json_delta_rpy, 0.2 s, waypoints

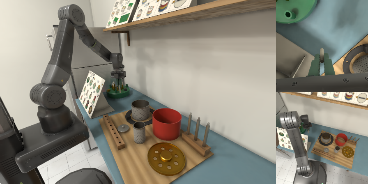R 549 83 173, -1 0 -100, 52 -85 0, 9. Base. Camera -14 -732 520, 63 67 -39, 72 -70 -4

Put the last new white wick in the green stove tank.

{"arm": {"position": {"x": 24.8, "y": 46.8, "z": 5.7}, "rotation": {"roll": 0.4, "pitch": -0.2, "yaw": 0.0}, "grip": 0.06}}
